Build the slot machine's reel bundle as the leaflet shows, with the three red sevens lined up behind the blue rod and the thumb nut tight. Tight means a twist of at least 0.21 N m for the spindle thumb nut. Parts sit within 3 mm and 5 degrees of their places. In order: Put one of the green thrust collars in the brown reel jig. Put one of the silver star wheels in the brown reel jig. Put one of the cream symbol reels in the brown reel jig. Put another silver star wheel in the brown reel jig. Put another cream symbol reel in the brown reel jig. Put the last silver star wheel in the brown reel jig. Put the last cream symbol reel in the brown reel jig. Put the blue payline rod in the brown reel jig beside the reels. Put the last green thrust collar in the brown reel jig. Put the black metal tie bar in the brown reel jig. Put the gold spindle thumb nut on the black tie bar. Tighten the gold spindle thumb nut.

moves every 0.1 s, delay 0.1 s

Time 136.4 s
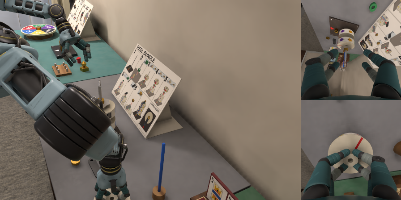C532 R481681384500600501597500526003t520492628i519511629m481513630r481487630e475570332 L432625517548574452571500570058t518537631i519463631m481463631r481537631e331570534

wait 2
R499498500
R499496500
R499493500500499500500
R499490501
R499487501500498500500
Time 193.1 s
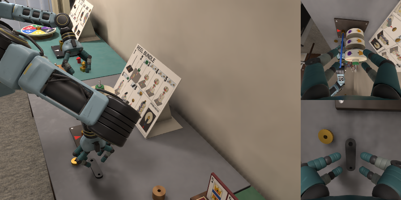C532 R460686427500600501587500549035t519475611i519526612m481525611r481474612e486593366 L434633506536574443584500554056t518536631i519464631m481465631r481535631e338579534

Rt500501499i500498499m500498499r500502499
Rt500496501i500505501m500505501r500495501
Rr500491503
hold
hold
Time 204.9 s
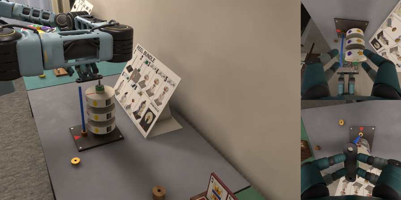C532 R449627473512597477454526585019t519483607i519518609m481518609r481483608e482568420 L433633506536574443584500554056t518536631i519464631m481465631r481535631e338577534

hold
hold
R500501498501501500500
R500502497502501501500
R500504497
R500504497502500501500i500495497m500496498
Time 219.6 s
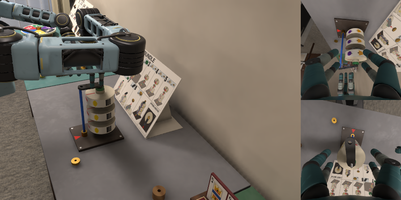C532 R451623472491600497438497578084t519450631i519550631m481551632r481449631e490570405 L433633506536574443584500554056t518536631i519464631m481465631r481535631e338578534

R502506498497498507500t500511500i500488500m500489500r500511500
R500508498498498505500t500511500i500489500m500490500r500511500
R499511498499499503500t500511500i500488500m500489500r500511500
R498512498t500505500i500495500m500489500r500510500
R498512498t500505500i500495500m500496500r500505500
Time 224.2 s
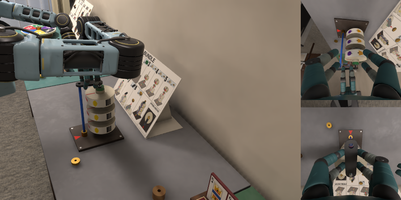C532 R449629474492600497454499589022t519481630i519520631m481519631r481481630e489573407 L433633506536574443584500554056t518536631i519464631m481465631r481535631e338578534

R499502498502500496500
R499502498502500496500e500496502
R499503498502500497500
R499503498502500497500
R499502498
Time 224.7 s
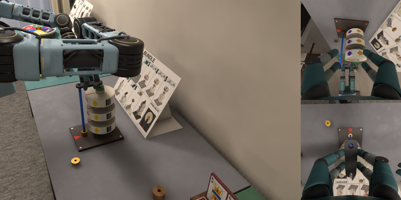C532 R449631474497600500454499589022t519481630i519520631m481519631r481481630e489572407 L433633506536574443584500554056t518536631i519464631m481465631r481535631e338578534

hold
hold
hold
R499502498500499500500
R500504498
R500505498500499500500
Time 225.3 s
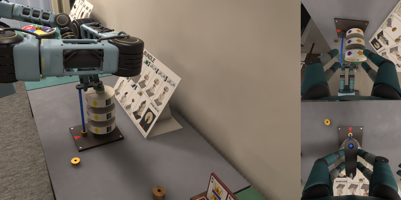C532 R449631473498600501454499589022t519481630i519520631m481519631r481481630e489572407 L433633506536574443584500554056t518536631i519464631m481465631r481535631e338578534

R500505498500499500500
R500504498500499500500
R499504498500499500500
hold
R500502498
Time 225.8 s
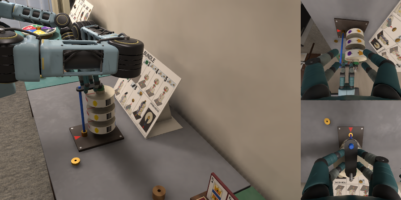C532 R449634473498600500452499588022t519481630i519520631m481519631r481481630e489573407 L433633506536574443584500554056t518536631i519464631m481465631r481535631e338578534

hold
hold
hold
Rt500505499i500490497m500490497r500509498
Rt500500499i500499500m500501500r500501500
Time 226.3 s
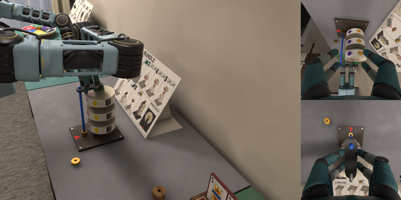C532 R449634473499600501452499588023t519481630i519520631m481519631r481481630e489573407 L433633506536574443584500554056t518536631i519464631m481465631r481535631e338578534

R499500498t500498500i500502500m500502500r500498500
Rt500496500i500504500m500504500r500496500
Rt500490501i500511500m500511500r500489500
Rt500488501i500512500m500512500r500488500
Rt500491500i500508500m500509500r500491500
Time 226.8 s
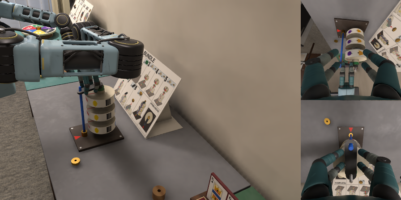C532 R449634473498600500452499588041t519472631i519529631m481528631r481472631e489573407 L433633506536574443584500554056t518536631i519464631m481465631r481535631e338578534

Rt500496500m500504500
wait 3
R500499498
R500498499
hold
hold
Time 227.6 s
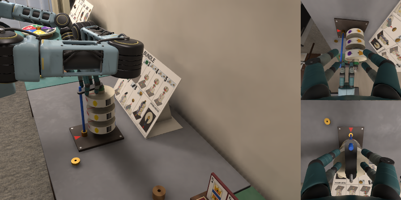C532 R449634473498600500452499588048t519468631i519532631m481532631r481468631e489573407 L433633506536574443584500554056t518536631i519464631m481465631r481535631e338578534

hold
R500496498500499500500
R500491498
R500486498500499500500
R500482498500499500500
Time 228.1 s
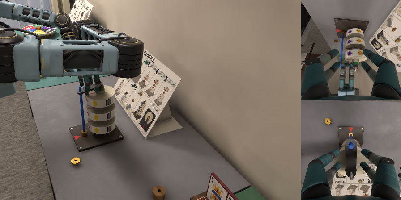C532 R449631473498600500452499587048t519468631i519532631m481532631r481468631e489572407 L433633506536574443584500554056t518536631i519464631m481465631r481535631e338578534

R499480497500498500500
R499479494500497499500
R498483485500494499500
R497488476500491499500
R496494468500486500500
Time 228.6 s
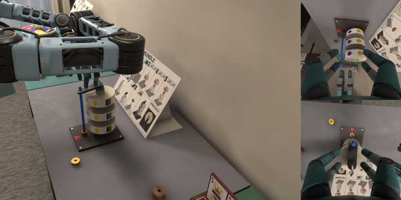C532 R449624469499600501446499584048t519468631i519532631m481532631r481468631e490569404 L433633506536574443584500554056t518536631i519464631m481465631r481535631e338578534

R496499463499482500500
R496505459499480500500
R496511457499479500500e508501470
R494517457499478500500
R493522458499478501500
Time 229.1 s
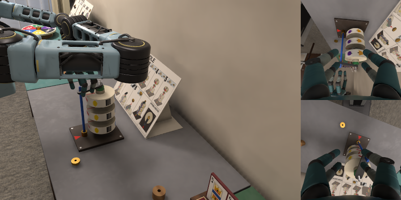C532 R446626453500600500424499565048t519468631i519532631m481532631r481468631e494569392 L433633506536574443584500554056t518536631i519464631m481465631r481535631e338578534

R493525464499478501500
R494527470499479500500
R495529475500479500500
R496532478500479500500
R497535480500479500500
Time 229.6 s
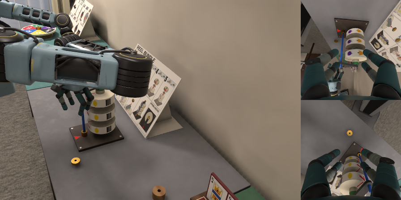C532 R444640439499600500406499534048t519468631i519532631m481532631r481468631e494574383 L433633506536574443584500554056t518536631i519464631m481465631r481535631e338578534

R497537483500479500500
R496537485500479500500
R496537487500479500500
R496535488500479499500e498510501
R496534489500479500500
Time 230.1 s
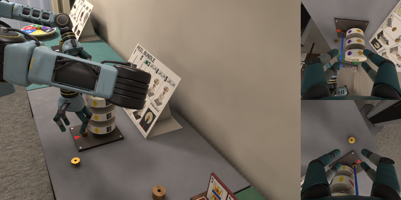C532 R442655434499600499400499506048t519468631i519532631m481532631r481468631e493580380 L434633506536574443584500554056t518536631i519464631m481465631r481535631e338578534

R497536490500481500500
R498538490500483500500
R498538493500486500500
R498536495500488500500
R498531497500490500500
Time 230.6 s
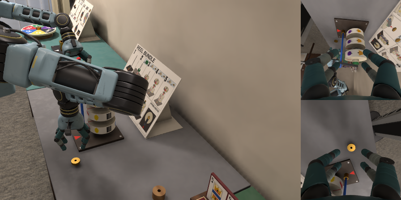C532 R441671430499600498402499481048t519468631i519532631m481532631r481468631e491586382 L434633506536574443584500554056t518536631i519464631m481465631r481535631e338578534

R499527498501492500500
R499522498501493500500
R500516499501495499500
R499509499
R499504499500499500500
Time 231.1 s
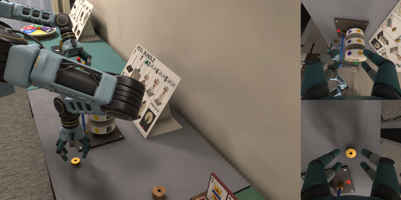C532 R441680430500600499404500472048t519468631i519532631m481532631r481468631e490590384 L434633506536574443584500554056t518536631i519464631m481465631r481535631e338578534

hold
R500500499
hold
hold
R499505500500499500500t500503500i500496500m500496500r500504500
R499511501500498500500t500508499i500488498m500488498r500511499
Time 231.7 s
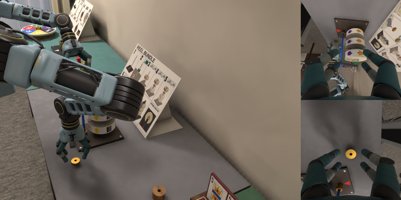C532 R441682430499600499404499471046t519469631i519531631m481531631r481469631e489590384 L433633506536574443584500554056t518536631i519464631m481465631r481535631e338578534

R499516501500497500500t500504499i500495499m500495499r500505499
R499517500500497500500t500499500i500501500m500501500r500499500
R499515499
R499513500r500496501
R499509499
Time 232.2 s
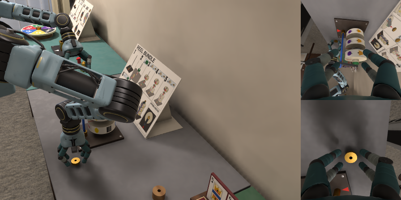C532 R441688431499600498405499468043t519470631i519529631m481529631r481471631e488593386 L434633506536574443584500554056t518536631i519464631m481465631r481535631e338578534

R500506499
R500503499
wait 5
R499500500
hold
hold
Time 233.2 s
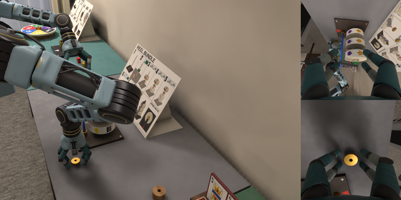C532 R441690431499600499405499468044t519470631i519530631m481530631r481470631e487594387 L433633506536574443584500554056t518536631i519464631m481465631r481535631e338578534

hold
Rt500506500i500495500m500494500r500506500
Rt500512500i500488500m500488500r500512500
Rt500512500r500512500
Rt500512500i500488500m500488500r500512500
Rt500503500i500497500m500497500r500503500
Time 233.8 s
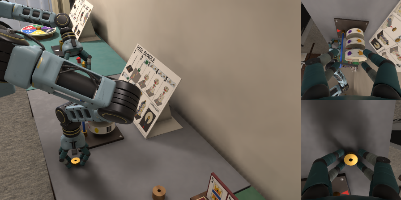C532 R441690431499600499405499468023t519481631i519520631m481520631r481480631e487594387 L433633506536574443584500554056t518536631i519464631m481465631r481535631e338578534

Rt500505499i500492498m500492498r500508498
Rt500504500i500496500m500496500r500505500
Rm500496500
Rt500500501i500499501m500499501r500501501
Rt500505498i500492497m500492497r500508497
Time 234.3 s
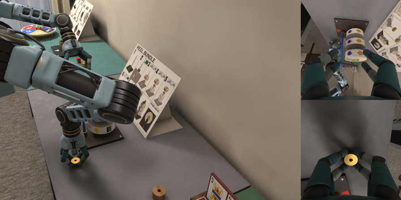C532 R441690431499600499405499468011t519486631i519514631m481513631r481487631e487594387 L433633506536574443584500554056t518536631i519464631m481465631r481535631e338578534

Rt500511494i500483491m500483491r500517491
Rt500513493i500481490m500480490r500519490
Rt500506497i500490495m500491495r500510495
Rt500505498i500490496m500491496r500511495
Rt499507498i500488495m500488495r500513494
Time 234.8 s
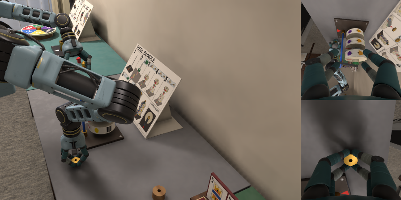C532 R441690431499600499405499468003t519490629i519510629m481509629r481490629e487594387 L434633506536574443584500554056t518536631i519464631m481465631r481535631e338578534

Ri500487495
Ri500487494
hold
Ri500488495m500489495r500512495
R500498499t500506497i500490495m500490495r500511495
R500496499501499500500t500505498i500490496m500491496
R500493499i500491496m500492496r500510496
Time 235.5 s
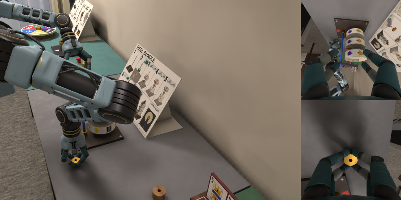C532 R441689431499600499405499468003t519491629i519510629m481508629r481490629e488594386 L433633506536574443584500554056t518536631i519464631m481465631r481535631e338578534

R500490499500498500500
R500487499500498500500e504491502
R500486499500498500500
R500485499500498500500i500489496m500491496r500511495
R499485499500498500500t499507497i500488495m500489495r500513494
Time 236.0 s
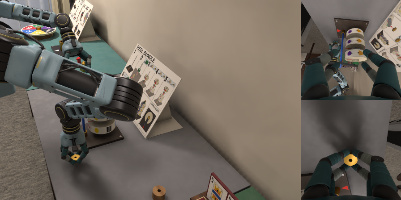C532 R441685431499600499406499465003t519491629i519510629m481508629r481490630e489590386 L434633506536574443584500554056t518536631i519464631m481465631r481535631e338578534

R499483500500497500500t499508496i500486493m500487494r500515493
R500481501m500488494r500514493
R501474502500496500500t499507497i500487494
R501467502500492500500
R501459503500487500500
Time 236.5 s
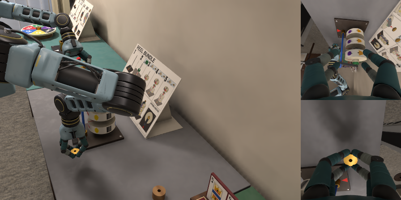C532 R441676432499600499408499461002t519491629i519509629m481508629r481491629e491585385 L433633506536574443584500554056t518536631i519464631m481465631r481535631e338578534

R502453505500484499500
R502448506499482499500
R502446506499481500500
R503445508499480500500
R504446510500480500500
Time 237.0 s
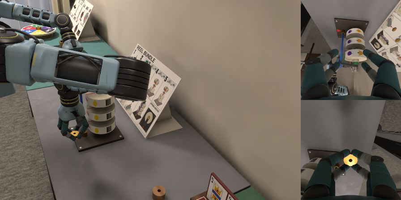C532 R443655434500600499420500440002t519491629i519509629m481508629r481491629e494573384 L434633506536574443584500554056t518536631i519464631m481465631r481535631e338578534

R505448513500479500500e502467503
R506450515500479500500
R508454519499479500500
R509459522499479500500
R510463526500479500500
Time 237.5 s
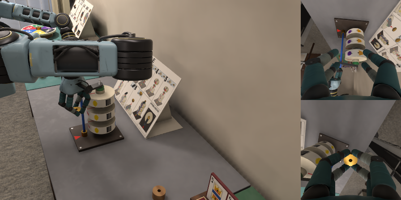C532 R446633440501600499443500418002t519491629i519509629m481508629r481491629e494560385 L433633506536574443584500554056t518536631i519464631m481465631r481535631e338578534

R510467529500478500500
R510471531500478500500
R510476531500479500500
R510481532501479500500
R511484532501480500500
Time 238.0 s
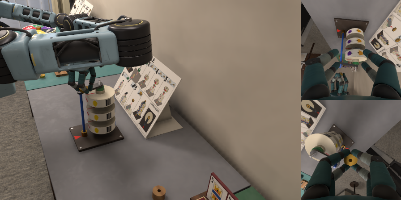C532 R452620455501600499475499403002t519491629i519509629m481508629r481491629e493555392 L434633506536574443584500554056t518536631i519464631m481465631r481535631e338578534

R512488535501481500500e494494522
R512492539501482500500
R511496539501483500500
R510500535501485500500
R508503528501488499500
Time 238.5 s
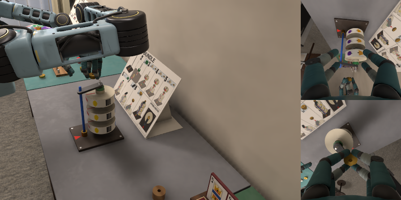C532 R457616470500600499500499400002t519491629i519509629m481508629r481491629e490554403 L434633506536574443584500554056t518536631i519464631m481465631r481535631e338578534

R506505520501491499500
R504508513501493499500
R502512507501494500500
R501513503501495500500
R500511500501496500500
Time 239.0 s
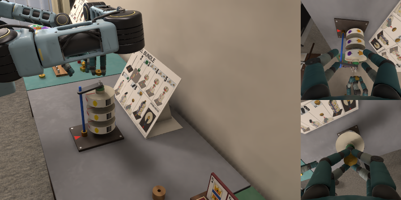C532 R459620478501600499513499401002t519491629i519509629m481508629r481491629e489557408 L433633506536574443584500554056t518536631i519464631m481465631r481535631e338578534

R500507499
hold
hold
hold
hold
hold
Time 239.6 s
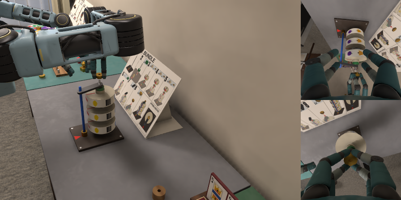C532 R459622478501600500515500401002t519491629i519509629m481508629r481491629e489558408 L433633506536574443584500554056t518536631i519464631m481465631r481535631e338578534

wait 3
R499501497
R498503497
R498504497
R499504498
R499503498
R500502498
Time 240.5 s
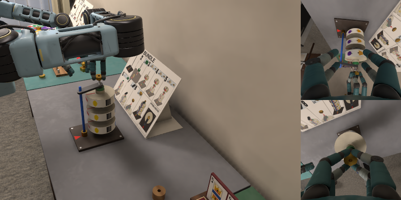C532 R459624478501600500515500401002t519491629i519509629m481508629r481491629e489559408 L433633506536574443584500554056t518536631i519464631m481465631r481535631e338578534

hold
R500500499
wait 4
R499499499
R499500500
hold
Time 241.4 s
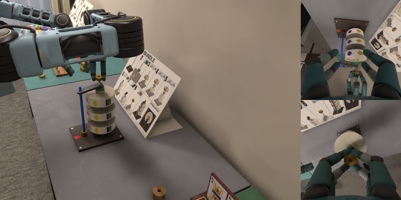C532 R459625478501600500515500401002t519491629i519509629m481508629r481491629e489559408 L433633506536574443584500554056t518536631i519464631m481465631r481535631e338578534

R500501499
R500501498
R500501498
hold
hold
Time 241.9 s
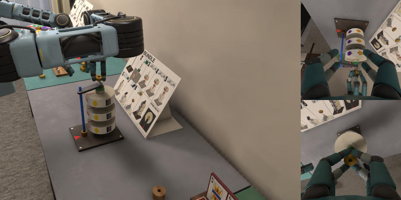C532 R459625478501600500515500401002t519491629i519509629m481508629r481491629e489559408 L433633506536574443584500554056t518536631i519464631m481465631r481535631e338578534

hold
R500500498
R500501498
hold
R499501499
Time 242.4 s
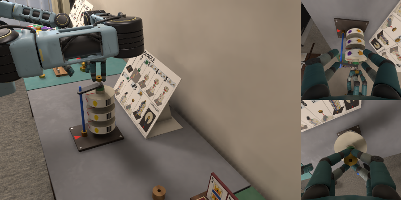C532 R459626478501600500515500401002t519491629i519509629m481508629r481491629e489560408 L433633506536574443584500554056t518536631i519464631m481465631r481535631e338578534

hold
hold
hold
R500500498
R500501498
R500502498
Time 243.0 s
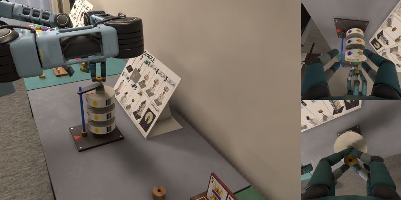C532 R459626478501600500515500401002t519491629i519509629m481508629r481491629e489560408 L433633506536574443584500554056t518536631i519464631m481465631r481535631e338578534

hold
hold
R499500499
hold
hold
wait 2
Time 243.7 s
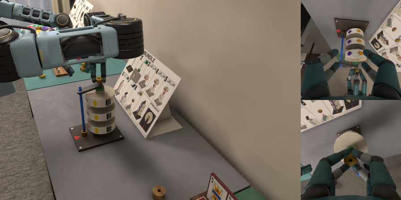C532 R459627478501600500515500401002t519491629i519509629m481508629r481491629e489560408 L433633506536574443584500554056t518536631i519464631m481465631r481535631e338578534

R500501498
hold
R500502498
hold
hold
hold
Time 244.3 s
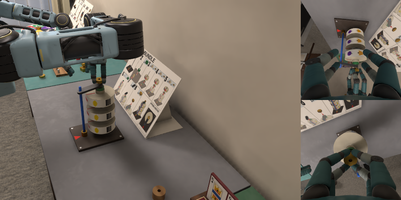C532 R459627478501600500515500401002t519491629i519509629m481508629r481491629e489561408 L433633506536574443584500554056t518536631i519464631m481465631r481535631e338578534

hold
R499500499
hold
R500501499
R500501498
hold
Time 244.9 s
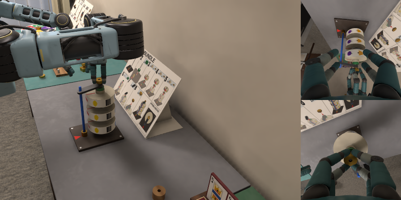C532 R459628478501600500515500401002t519491629i519509629m481508629r481491629e489561408 L433633506536574443584500554056t518536631i519464631m481465631r481535631e338578534

hold
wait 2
R500501499500506500500e499498502
R500501499500512500500
R500501499500521500500
R500501499500529500500
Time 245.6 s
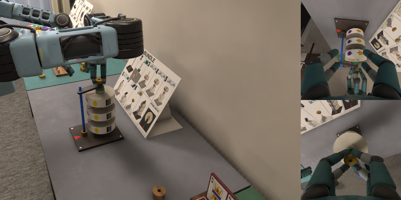C532 R459628478501600500507500400002t519491629i519509629m481508629r481491629e489560408 L433633506536574443584500554056t518536631i519464631m481465631r481535631e338577534

R500500499500539500500e499500502
R500500499500546500500
R500501499500551500500e499499502
R500501500500552500500
R500501500500552500500
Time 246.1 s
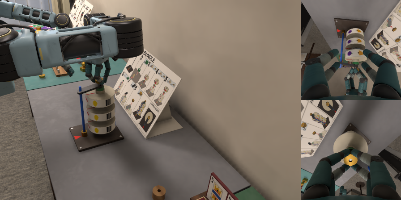C532 R459628478501600499441500420002t519491629i519509629m481508629r481491629e489560409 L433633506536574443584500554056t518536631i519464631m481465631r481535631e338577534

R500501499500552501500e499498501
R500501499500552501500
R500501500500553500500
R500501499500553500500
R500501499500552500500
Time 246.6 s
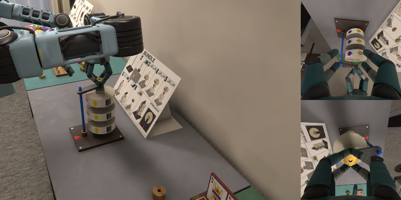C532 R458628478500600499403500478001t519491629i519509629m481508629r481491629e488559409 L433633506536574443584500554056t518536631i519464631m481465631r481535631e338578534

R500501499500552500500e500498500
R500501499500552500500
R500501499500552500500
R500501499501552500500
R500501499501552500500e500499500
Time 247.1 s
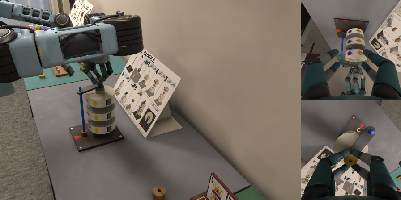C532 R458628478499600499420500559001t519491629i519509629m481508629r481491629e488559409 L433633506536574443584500554056t518536631i519464631m481465631r481535631e338578534

R500501499500552500500
R500501499500552500500
R500501499500552500500e499498501
R500501498500552500500
R500501498500552500500t499508496i500486493m500487494r500515493
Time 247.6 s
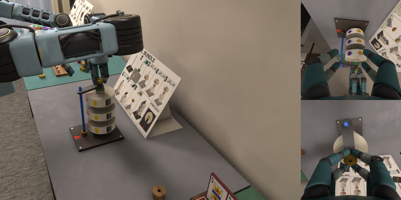C532 R459628479499600500477500597001t519491629i519509629m481507628r481491629e488558409 L433633506536574443584500554056t518536631i519464631m481465631r481535631e338578534

R500501498500553500500
R500501498501553500500e500498500
R500501498501552500500
R500501498500552500500t499509497i500485493m500486494r500516493
R500501498500552500500m500486493
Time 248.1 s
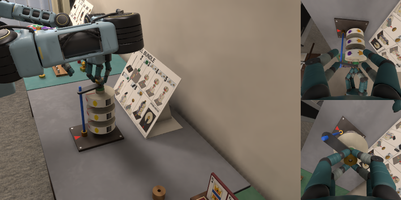C532 R459628479500600501559499580001t519492629i519509629m481507629r481491629e488557409 L433633506536574443584500554056t518536631i519464631m481465631r481535631e338578534

R500501499500552500500e499498502
R500501498500552500500t499508496i500486493m500487493r500515493
R500501498500552500500t499506497i500488495m500489495r500512494
R500501498500552500500t499504498i500491496m500492496r500510495e499498501
R500501498500552500500i500492497m500493497r500509496
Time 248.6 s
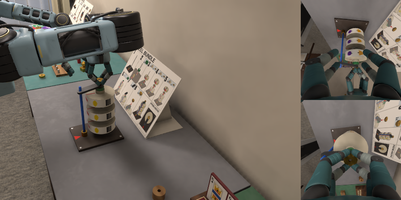C532 R459628478500600501597500523001t520492629i519509629m481507629r481491629e488556409 L433633506536574443584500554056t518536631i519464631m481465631r481535631e338578534

R500501498500552500500
R500501498500552500500i500491496m500492497
R499501498500547500500r500510496e499497502
R499501498500540500500
R499502498500530500500
